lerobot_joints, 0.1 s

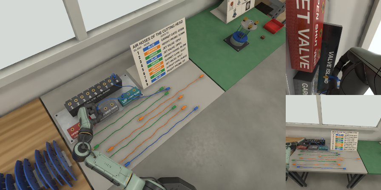R joints -30 33 68 -69 -65 5, 788 142 91, 32 -84 -43, 95 27 18, 1, tips 23 42 128, 25 69 130, 8 55 76, -13 51 68. Torso joints 614. Base. Camera 384 187 948, 36 -30 -88, -52 -85 7
{"j1.pos": -29.6, "j2.pos": 32.8, "j3.pos": 68.2, "j4.pos": -69.5, "j5.pos": -65.4, "j6.pos": 5.2, "grip.pos": 1, "thumb_x.pos": 22.5, "thumb_y.pos": 41.8, "thumb_z.pos": 128.2, "index_x.pos": 25.4, "index_y.pos": 69.0, "index_z.pos": 130.3, "middle_x.pos": 8.3, "middle_y.pos": 54.5, "middle_z.pos": 75.7, "ring_x.pos": -13.4, "ring_y.pos": 51.4, "ring_z.pos": 67.7, "t1.pos": 613.9, "forward.pos": 0.0, "left.pos": 0.0, "turn_left.pos": 0.0}

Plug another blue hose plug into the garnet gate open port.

{"j1.pos": -29.6, "j2.pos": 32.5, "j3.pos": 67.1, "j4.pos": -70.3, "j5.pos": -64.7, "j6.pos": 6.4, "grip.pos": 0, "thumb_x.pos": 23.0, "thumb_y.pos": 49.2, "thumb_z.pos": 125.2, "index_x.pos": 25.8, "index_y.pos": 62.5, "index_z.pos": 127.3, "middle_x.pos": 8.3, "middle_y.pos": 54.1, "middle_z.pos": 76.0, "ring_x.pos": -13.4, "ring_y.pos": 51.6, "ring_z.pos": 68.4, "t1.pos": 613.9, "forward.pos": 0.0, "left.pos": 0.0, "turn_left.pos": 0.0}
